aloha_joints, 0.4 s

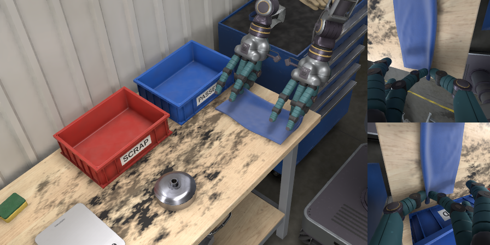R joints 100 29 38 134 3 -6 -78, 351 -588 44, 42 0 -91, 91 1 42, 2, tips 0 -21 232, 37 125 232, 0 10 234, -37 125 232. L joints -84 67 -15 118 -60 18 132, 346 -320 48, 43 1 -90, -90 0 -43, 2, tips 0 17 232, 37 -125 232, 0 -13 236, -37 -124 232. Torso joints 233. Camera 1488 322 1304, -46 -54 -70, -69 72 -9
[-1.467, 1.166, -0.264, 2.053, -1.049, 0.314, 2.310, 0.01, 0.000, 0.017, 0.232, 0.037, -0.125, 0.232, 0.000, -0.013, 0.236, -0.037, -0.124, 0.232, 1.743, 0.506, 0.659, 2.347, 0.050, -0.098, -1.366, 0.01, 0.000, -0.021, 0.232, 0.037, 0.125, 0.232, 0.000, 0.010, 0.234, -0.037, 0.125, 0.232, 0.233]

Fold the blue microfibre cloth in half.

[-1.467, 1.166, -0.264, 2.053, -1.049, 0.314, 2.310, 0.19, 0.000, 0.036, 0.232, 0.037, -0.161, 0.209, 0.000, -0.034, 0.234, -0.037, -0.162, 0.209, 1.742, 0.506, 0.659, 2.347, 0.050, -0.098, -1.367, 0.18, 0.000, -0.035, 0.232, 0.037, 0.161, 0.209, 0.000, 0.033, 0.234, -0.037, 0.161, 0.209, 0.233]
